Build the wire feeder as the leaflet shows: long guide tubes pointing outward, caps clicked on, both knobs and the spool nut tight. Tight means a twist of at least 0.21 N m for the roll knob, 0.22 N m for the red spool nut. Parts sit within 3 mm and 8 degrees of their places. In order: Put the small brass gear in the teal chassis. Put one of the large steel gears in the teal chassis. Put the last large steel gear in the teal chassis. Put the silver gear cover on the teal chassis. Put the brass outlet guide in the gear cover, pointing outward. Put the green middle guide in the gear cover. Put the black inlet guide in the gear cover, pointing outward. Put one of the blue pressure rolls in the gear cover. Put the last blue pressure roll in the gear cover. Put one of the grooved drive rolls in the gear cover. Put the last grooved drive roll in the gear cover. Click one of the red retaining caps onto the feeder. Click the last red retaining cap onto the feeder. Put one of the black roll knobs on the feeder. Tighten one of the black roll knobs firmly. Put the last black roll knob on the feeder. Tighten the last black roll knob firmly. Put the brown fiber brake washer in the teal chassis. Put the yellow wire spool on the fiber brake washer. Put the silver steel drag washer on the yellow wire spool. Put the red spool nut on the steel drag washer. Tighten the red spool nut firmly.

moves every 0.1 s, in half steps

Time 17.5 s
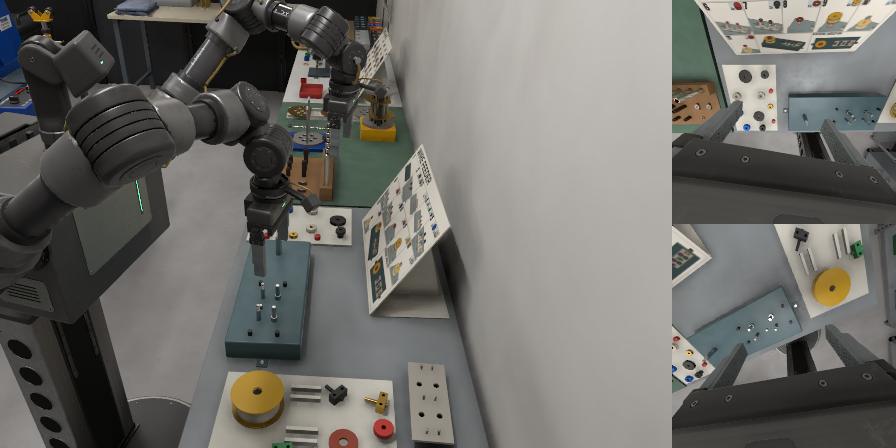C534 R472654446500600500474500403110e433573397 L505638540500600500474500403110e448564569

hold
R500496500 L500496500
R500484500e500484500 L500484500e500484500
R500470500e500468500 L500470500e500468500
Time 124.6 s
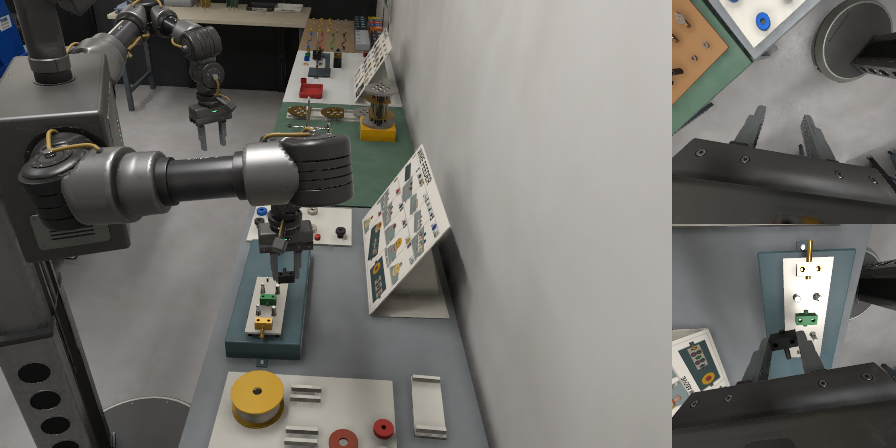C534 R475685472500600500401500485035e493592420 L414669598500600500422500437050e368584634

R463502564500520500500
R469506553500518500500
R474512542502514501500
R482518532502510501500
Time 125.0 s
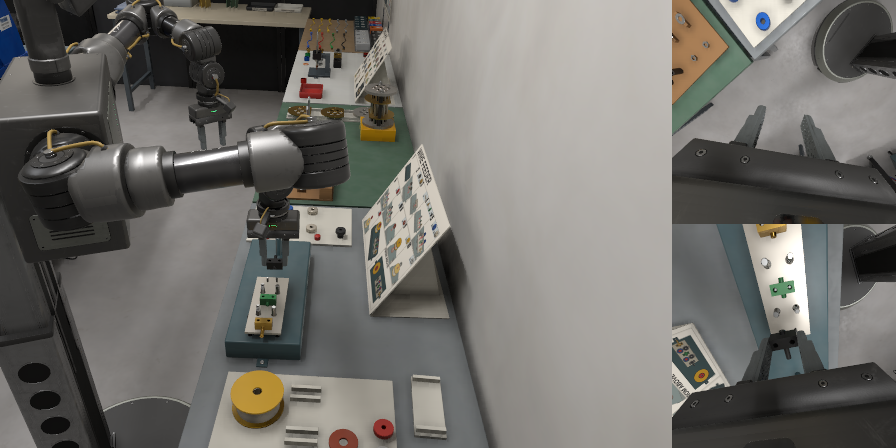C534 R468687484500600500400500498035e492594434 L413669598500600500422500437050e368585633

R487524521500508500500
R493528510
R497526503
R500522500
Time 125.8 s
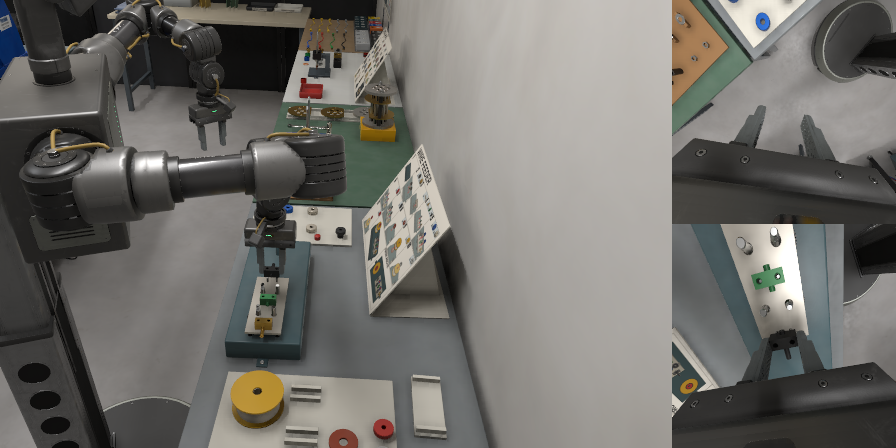C534 R467695487500600500400500502035e492601438 L414669598500600500422500437050e368585634

hold
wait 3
R501502498
R501504498
R501506498
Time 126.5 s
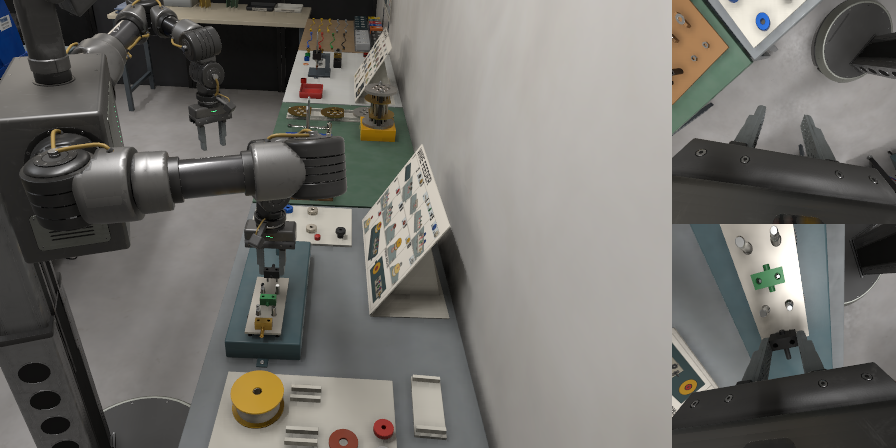C534 R467696487500600500400500502035e492602438 L414669598500600500422500437050e368585634

R500508500
R500510500
R498510499
R498510499
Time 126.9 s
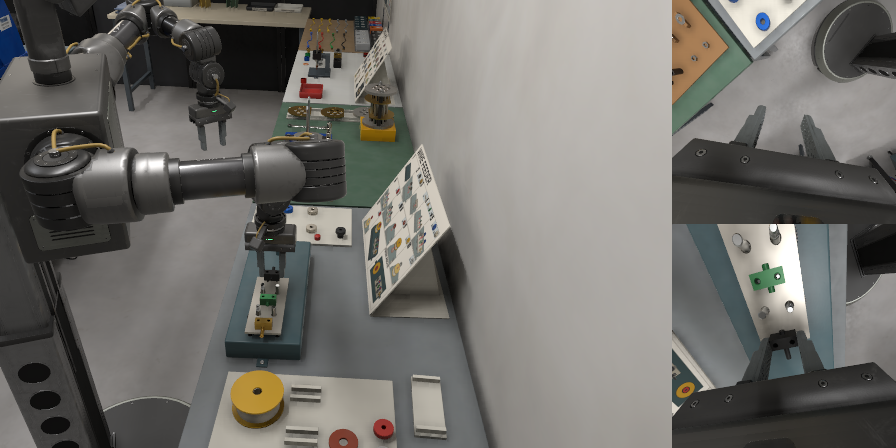C534 R467698487500600500400500502035e492603438 L414669598500600500422500437050e368585634

R500510500
R500510500
R501508498
hold
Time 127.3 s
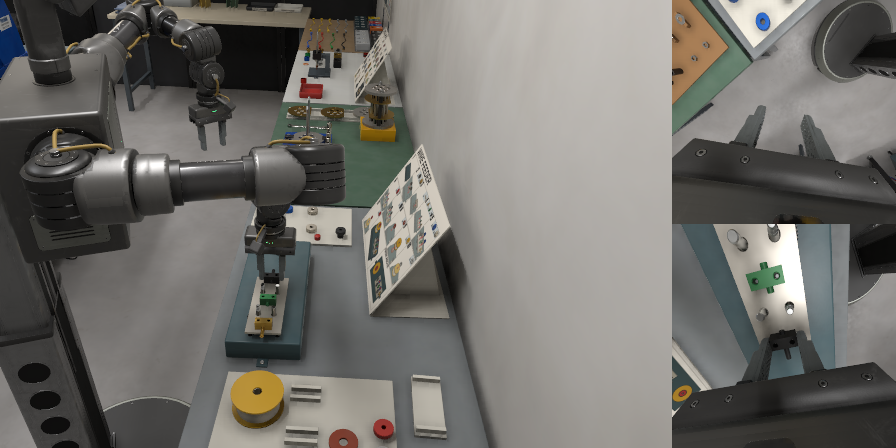C534 R467700487500600500400500502035e492605438 L414669598500600500422500437050e368585634

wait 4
R500500500500500500514
R500500500500500500512
hold
hold
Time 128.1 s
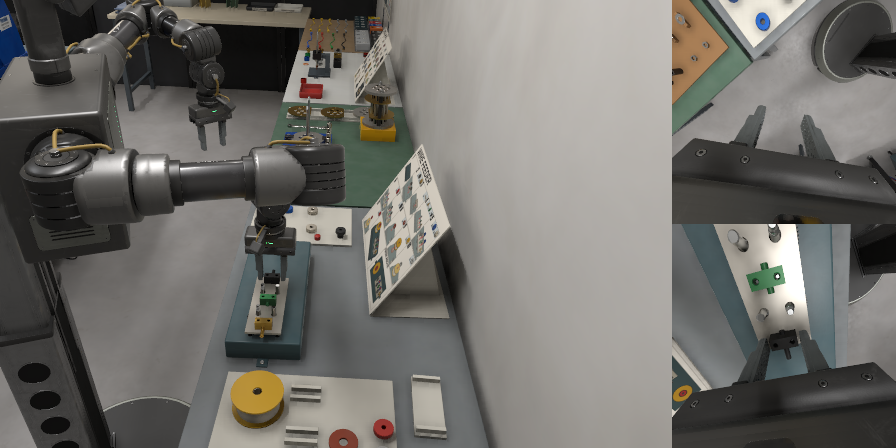C534 R467700486500600500400500502047e492605438 L414669598500600500422500437050e368585634

hold
hold
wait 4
R498490499
R498478499e500476500
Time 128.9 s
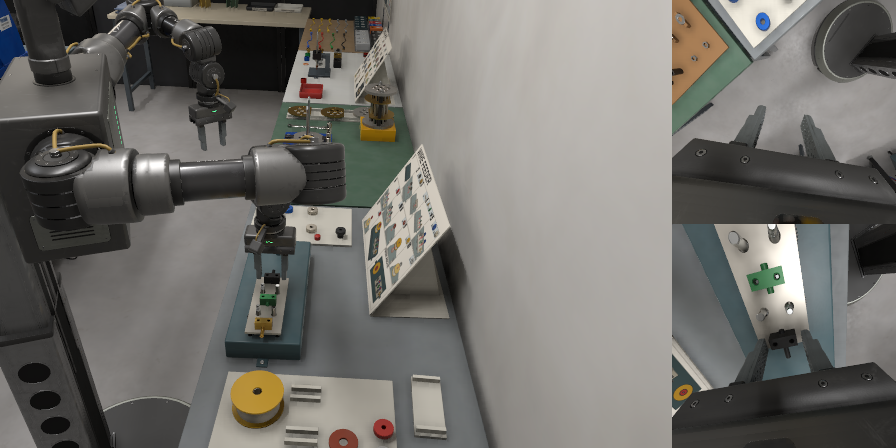C534 R467699486500600500400500502047e492604438 L414669598500600500422500437050e368585634

R500466500
R500458500
R504442495
R512428489500498500505e496432480
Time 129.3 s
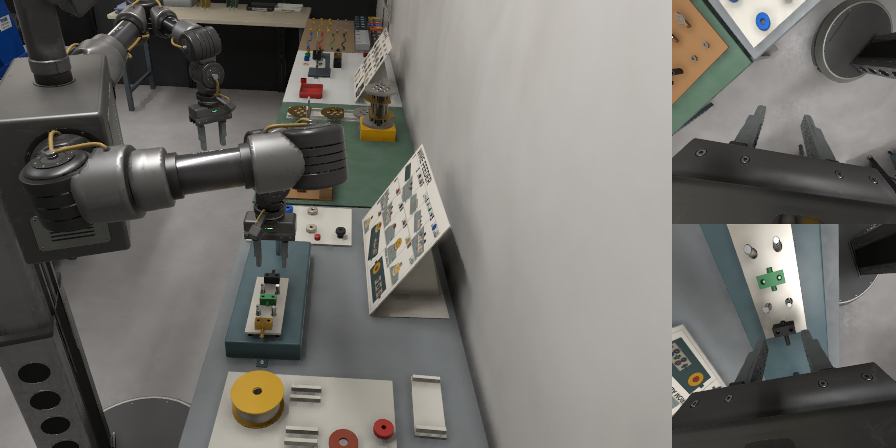C534 R467688486500600500400500502047e491596437 L414669598500600500422500437050e368585633

R525424472500496500500
R539428456500494500511
R551438443499492502500e498446418
R558448436499492502505e492446418
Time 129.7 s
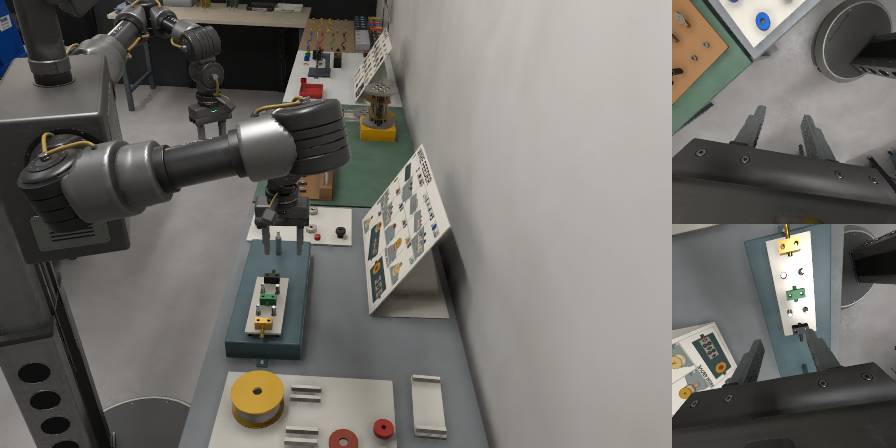C534 R476674476500600500400500497063e491583424 L413669598500600500422500437050e367585633

R557454438500492500500
R551458445500494500503
R543464455500494500500
R534472465
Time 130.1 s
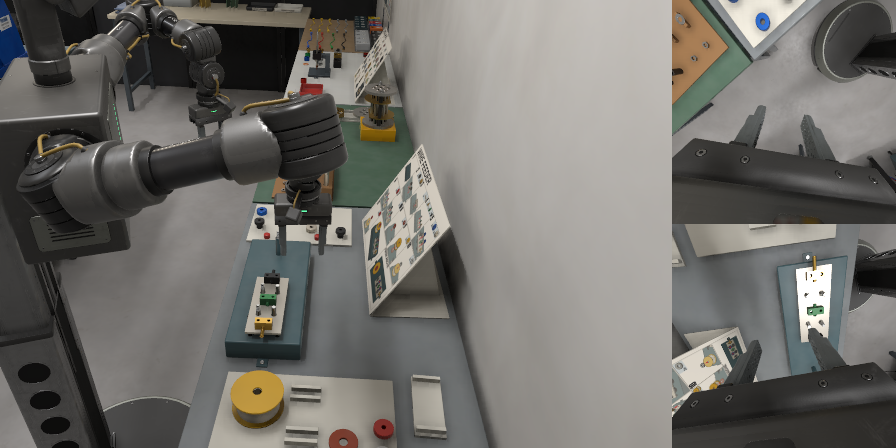C534 R486665465500600501400500492066e488575409 L414669598500600500422500437050e368585633

R519486479498498499500
hold
hold
R499498502
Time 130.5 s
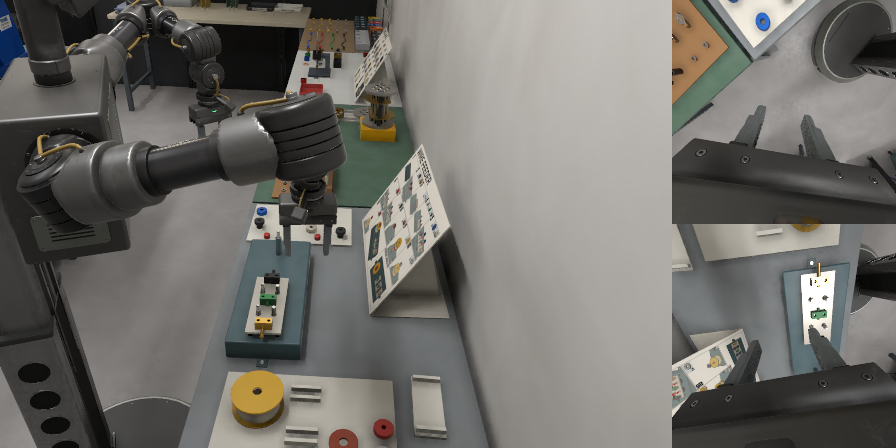C534 R488664463500600500400500491066e488574406 L414669598500600500422500437050e368585633

hold
hold
hold
B500500496
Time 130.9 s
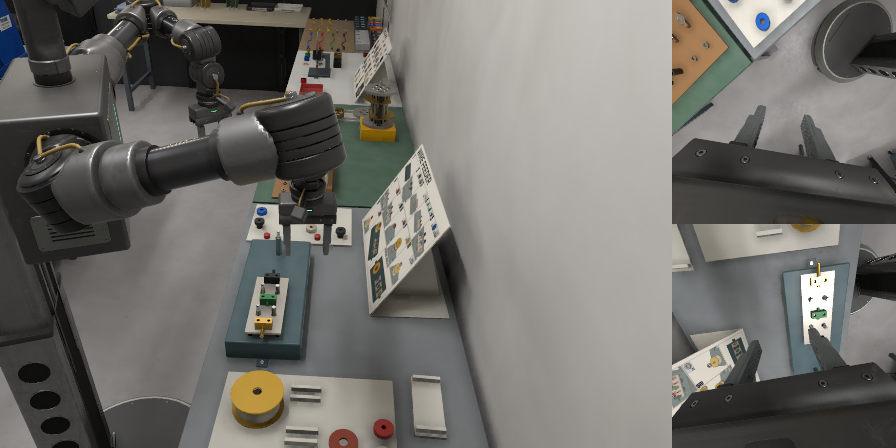C534 R488664463500600500400500491066e488574406 L414669598500600500422500437050e368585633

B500500485
B500500469
R501502496 L503498497 B500500453
R502502492 B500500442
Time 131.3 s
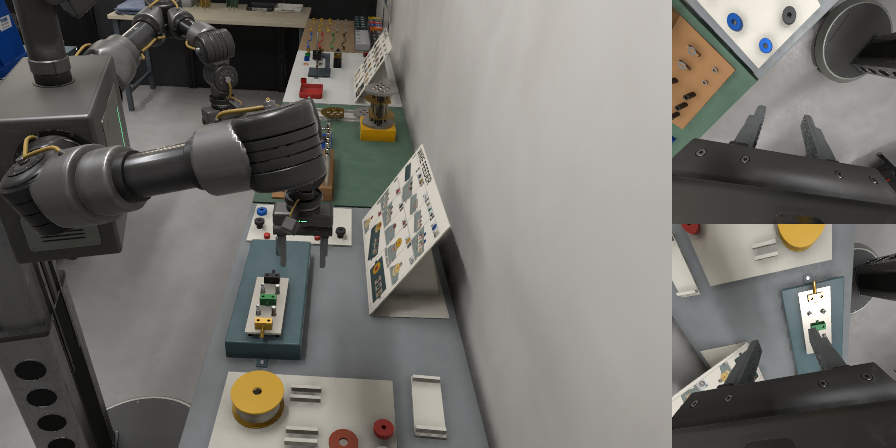C534 R486664450500600500400500502066e482574396 L426669592500600500416500446050e381585632

L504498495 B500500434
B500500430
B500500431
B500500437
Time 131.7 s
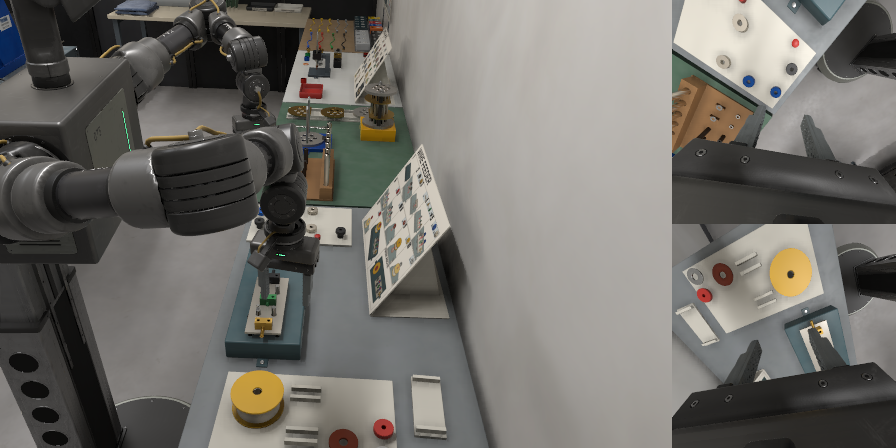C534 R478664425500600500403500522066e463574373 L450669576500600500407500464050e413585625

B500500446
B500500458
B500500474
L497500503 B500500490
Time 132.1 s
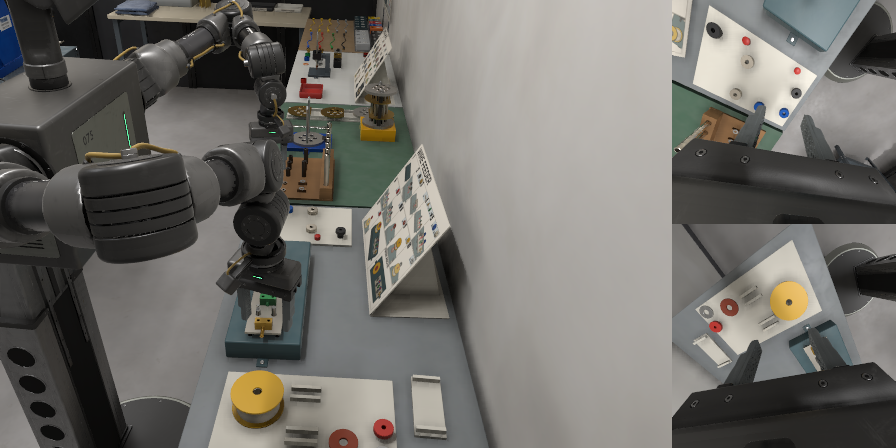C534 R473664412500600500405500533066e449574360 L460669566500600500403500474050e432585617

R500498506
hold
hold
hold
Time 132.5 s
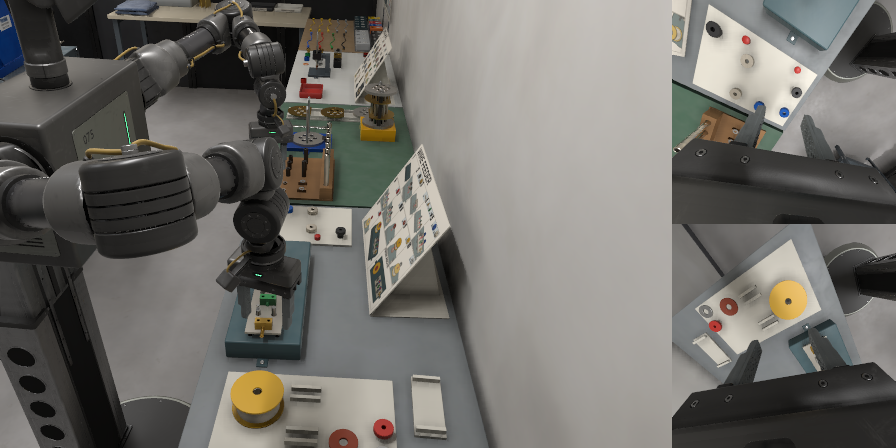C534 R473664413500600500406500533066e449574360 L459669566500600500403500474050e432585617

hold
hold
hold
hold
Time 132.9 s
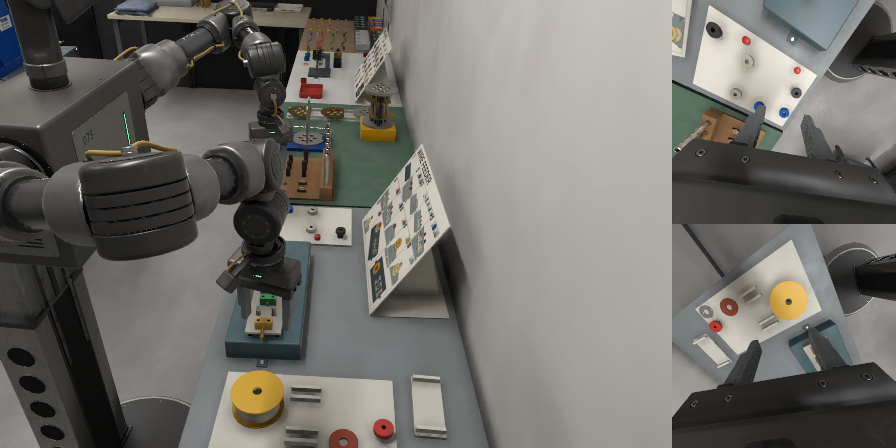C534 R473664413500600500406500533066e449574361 L459669566500600500403500474050e432585617

hold
hold
hold
hold
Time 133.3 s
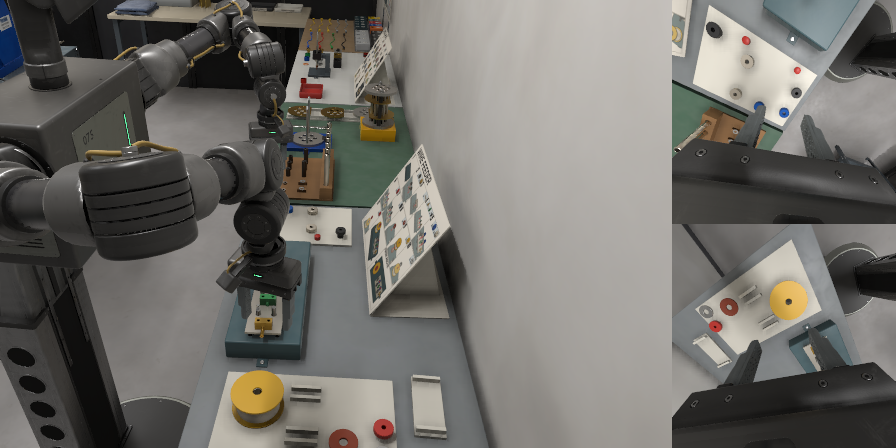C534 R473664413500600500405500533066e449574361 L459669566500600500403500474050e432585617

hold
R500496500 L500496500
R500482500e500482500 L500482500e500482500
R500464500e500464500 L500464500e500464500
R498452499e500454500 L498452499e500454500
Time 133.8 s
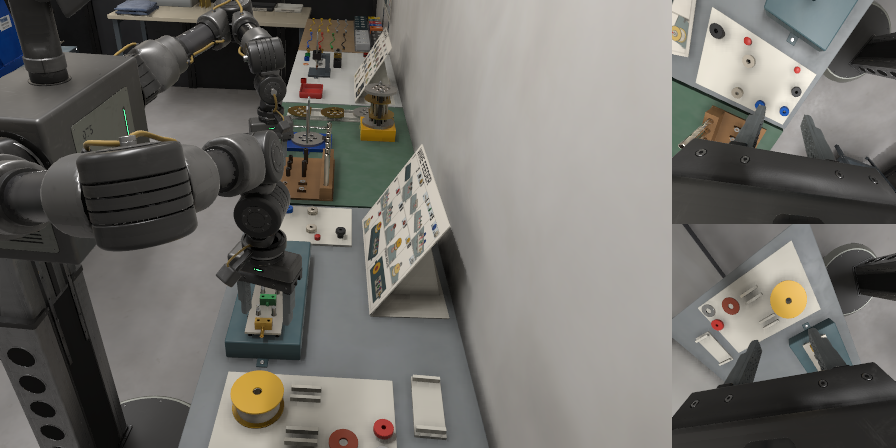C534 R473661413500600500406500533066e449570361 L460666566500600500403500474050e432581617

R498450499e498452499 L498450499e498454499
R500452500e498454499 L500452500e498456499
R500462500e502462501 L500462500e500462500
R500476500e504472501 L500476500e503470499
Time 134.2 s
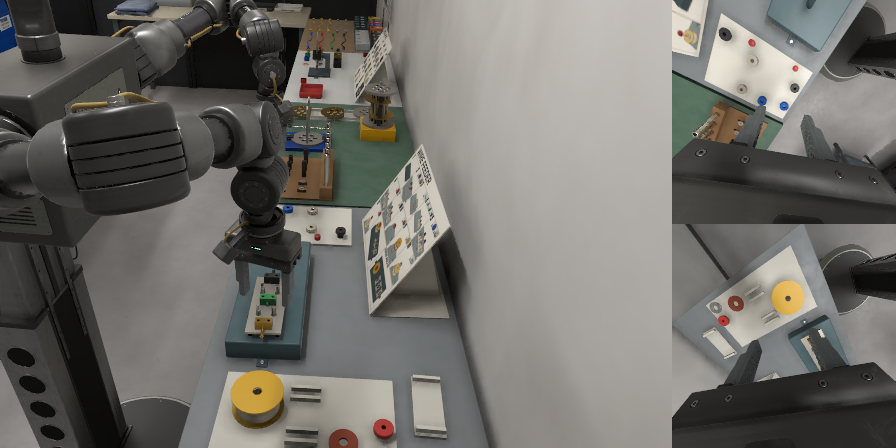C534 R473650413500600500405500533066e449561360 L459655566500600500403500474050e431571617

hold
hold
L500500500
R500498500
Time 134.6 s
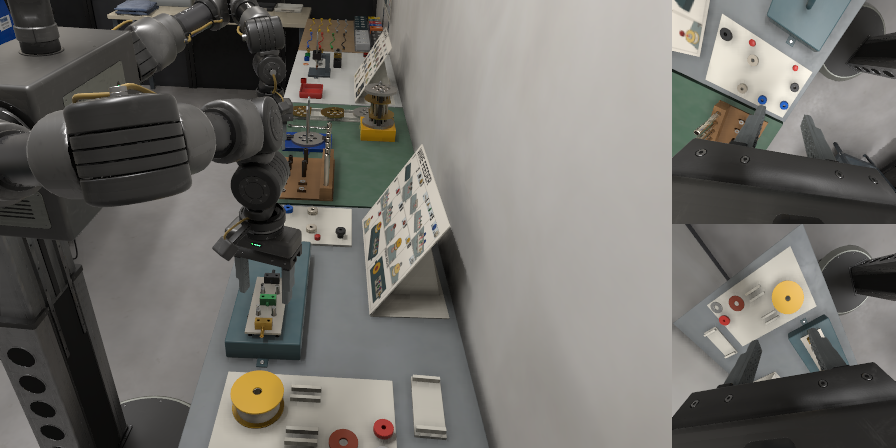C534 R473649413500600500406500533066e449559361 L459654566500600500403500474050e432570617

hold
hold
hold
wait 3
R499502496 L505524512500496500503
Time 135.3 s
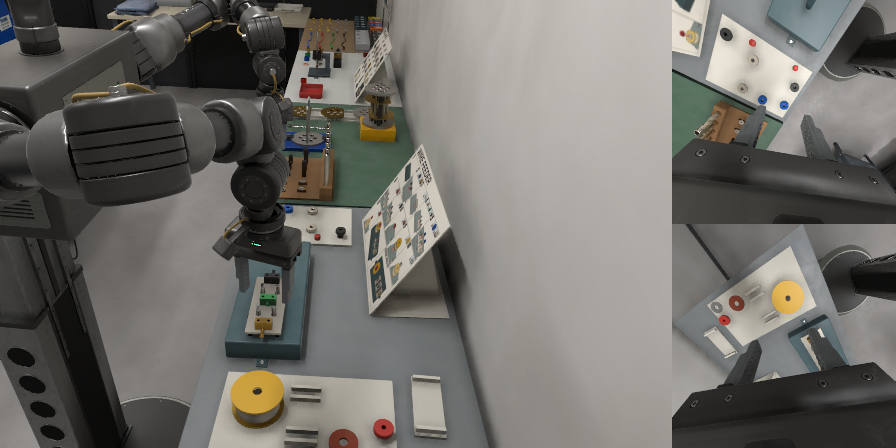C534 R473649413500600500405500533066e449559361 L460654566500600500403500474050e432570617

R501504490e495492496 L511552526500492500500
R502506482 L515574540500488500495
R503506476 L517582547500486500500
R503510471 L516590549500484500500
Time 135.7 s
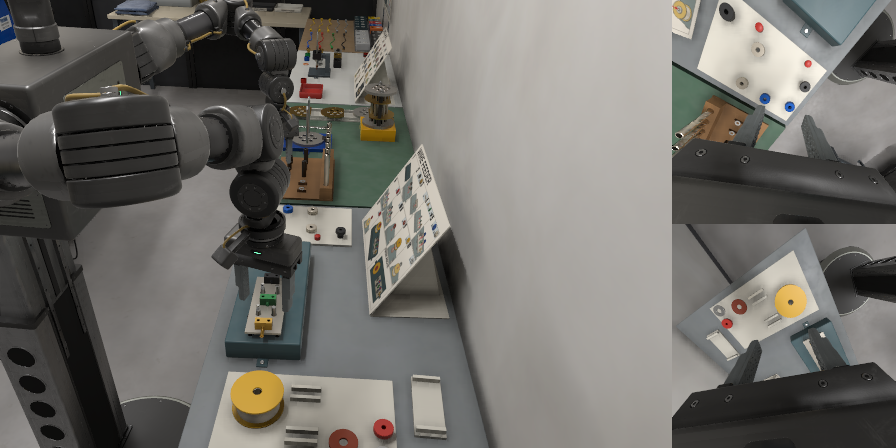C534 R473650409500600500405500533066e448559358 L463670575499600500406499465048e430578620

R503508471 L517590547501484498505
R503508471 L519590546501484498500
R504508474e494504492 L519590546501486498500e496548505
R504508474 L516590543501488498500
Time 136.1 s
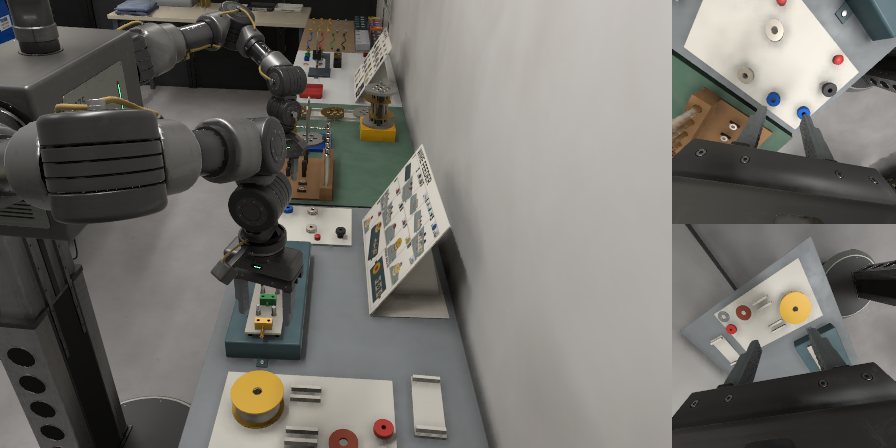C534 R474652403500600500405500533066e445560354 L467690584499600500411499455047e430588621

R503508476 L513588540501488498500
R502508473 L508580528501492498500e506542495
R503508471 L504566514501496498503
R503508471 L503552505
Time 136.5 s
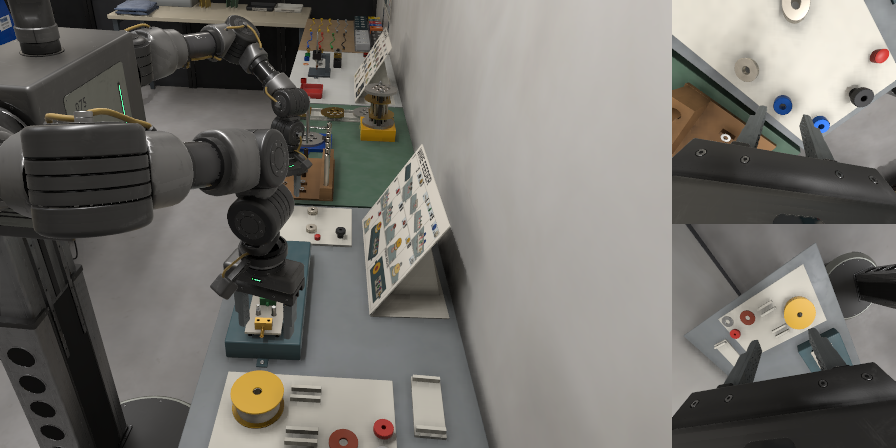C534 R474654397500600500405500533066e443562351 L468706590499600500413500450047e432597619

R503508471 L502542501
R503508471 L500536500500498500497
R503508476 L500528500
R503506478 L500522500
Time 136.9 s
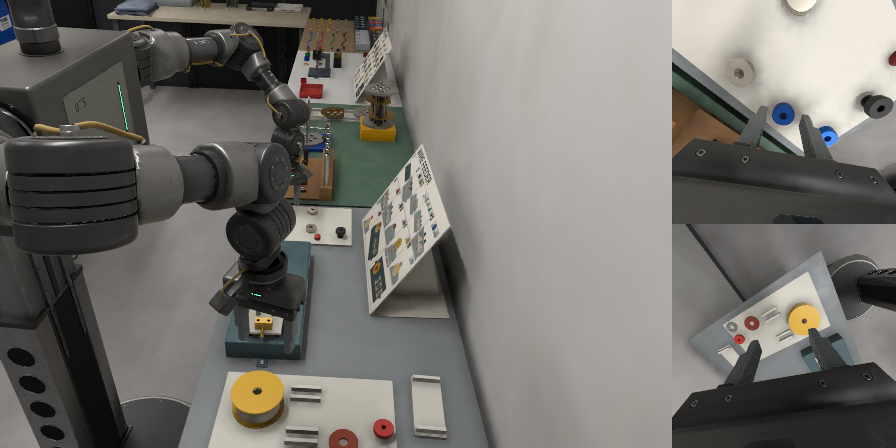C534 R475656391500600500405500533066e441564347 L469713590499600500414499450045e434601618

R502504480 L500518500
R502504486 L498514499
R501504490 L498510499
hold
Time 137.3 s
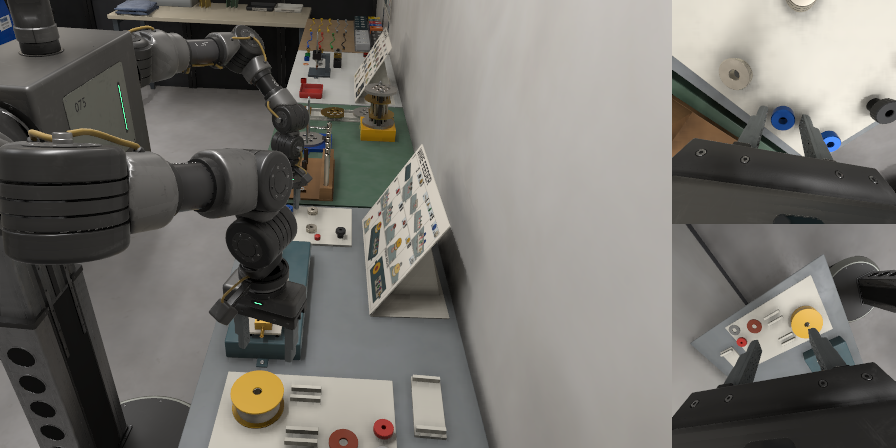C534 R475657389500600500405500533066e439565345 L468716590499600500414500450045e435603617

hold
hold
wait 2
L500500500500500500496
hold
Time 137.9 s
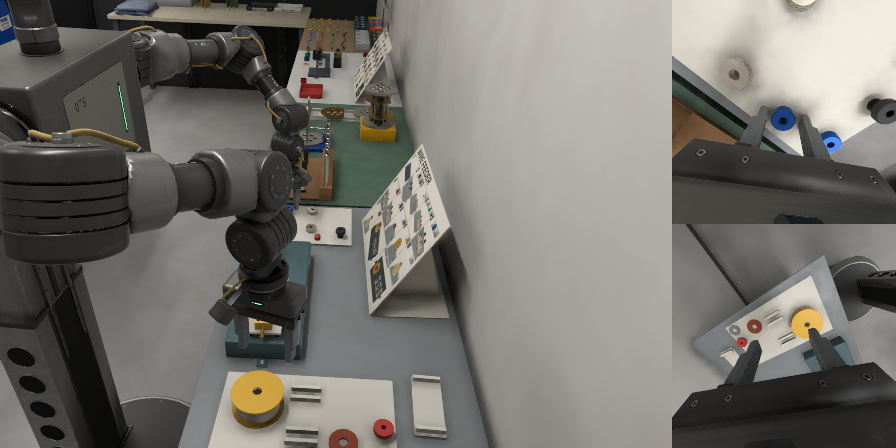C534 R475657389500600500406500533066e439565345 L468716590499600500414500450043e435603617

L500500500500500500496
L500500500500500500496
L500500500500500500496
L500500500500500500496
